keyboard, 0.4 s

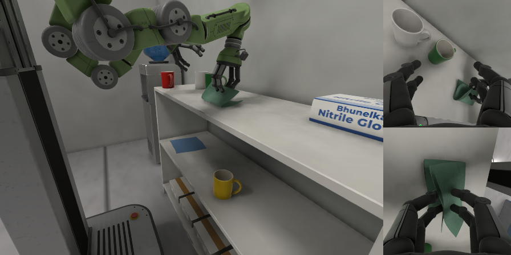R 122 114 713, -19 98 -9, -88 -21 -42, 14, tips 18 -16 146, 18 15 146, -18 13 146, -18 -14 146. L 8 6 917, 75 64 14, 58 -54 -61, 104, tips 18 60 147, 18 -59 147, -18 -60 147, -18 60 147. Camera 1018, -1 36 93, 100 2 0

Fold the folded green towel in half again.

R> d26 w13 i2 l6 z30 thumb 0 -4 0 index 0 3 0 middle 0 5 0 ring 0 -4 0
